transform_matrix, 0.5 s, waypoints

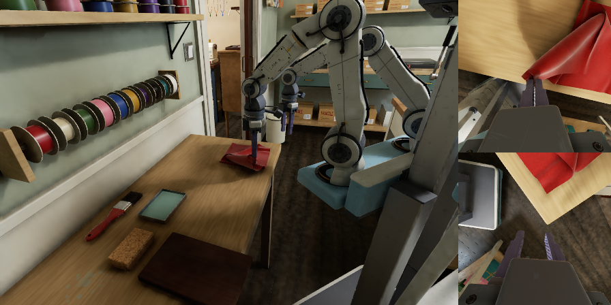R 677 74 83, 0 0 -100, 100 6 0, 35. L 523 339 108, 1 -1 -100, 91 -42 1, 2. Camera -152 741 537, 80 -36 -48, -43 -90 -4
right matrix: -0.064 0.998 -0.003 0.677 0.998 0.064 0.001 0.074 0.002 -0.003 -1.000 0.083; gripper: 0.035
left matrix: 0.416 0.909 0.008 0.523 0.909 -0.416 -0.007 0.339 -0.003 0.010 -1.000 0.108; gripper: 0.002

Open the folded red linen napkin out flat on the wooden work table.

right matrix: -0.449 0.894 0.004 0.695 0.894 0.449 0.000 0.119 -0.002 0.003 -1.000 0.068; gripper: 0.030
left matrix: 0.501 0.865 0.005 0.506 0.865 -0.501 0.001 0.351 0.003 0.004 -1.000 0.099; gripper: 0.000
